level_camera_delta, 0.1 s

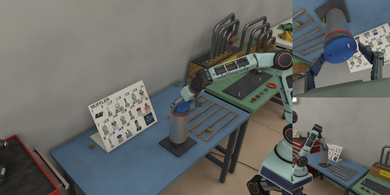R 185 847 1162, -28 86 43, -84 0 -55, 113. Base. Camera 1144, 0 57 82, 100 0 0

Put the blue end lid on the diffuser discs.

R500499500500500500497
